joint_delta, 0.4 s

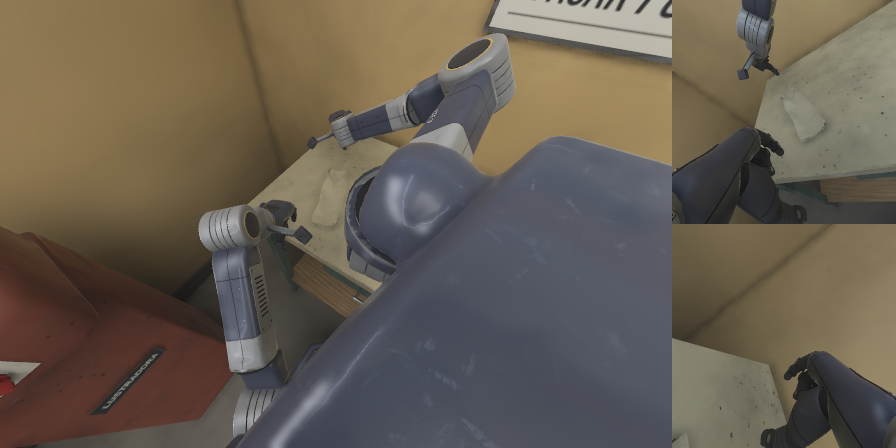R joints 84 100 -128 84 19 -39 93, 451 -671 972, 9 -47 -88, 74 -56 37, 49, tips 16 3 125, 15 90 125, 7 44 74, -10 40 66, -22 39 59. L joints -72 41 23 86 -3 -85 -19, 342 -253 973, 2 -5 -100, -38 92 -5, 49, tips 15 -3 125, 15 -91 125, 6 -43 74, -10 -40 66, -21 -39 60. Torso joints 613. Camera 72 -63 1463, 31 -47 -83, -84 -55 0

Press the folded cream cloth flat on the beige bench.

done
